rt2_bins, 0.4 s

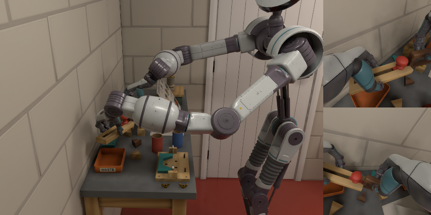R 758 61 204, 12 16 -98, 80 -60 0, 18, tips 21 37 153, 29 75 154, 6 76 154. L 854 210 153, -22 -32 -92, -85 53 2, 52, tips 21 -19 153, 29 -91 155, 6 -91 154. Base. Camera 692 1512 815, -5 -92 -39, -100 5 0

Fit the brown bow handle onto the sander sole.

0 130 129 128 128 128 131 247 128 128 128 128 128 128 128 128 128 128 128 128 128 128 128 176 128 128 128 128 128 128 128 128 128 128 128 128
